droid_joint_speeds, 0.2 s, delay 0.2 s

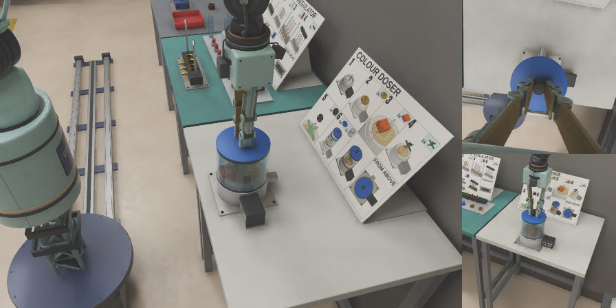R joints 27 28 114 0 38 152, 630 -301 201, 0 0 -100, 2 -100 0, 26. Torso joints 165. Base. Camera 426 -978 786, 18 71 -68, 97 -24 1

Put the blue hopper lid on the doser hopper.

[0.00, 0.00, 0.00, 0.00, 0.00, 0.00, 0.69, 0.000, 0.000, 0.000, 0.00]
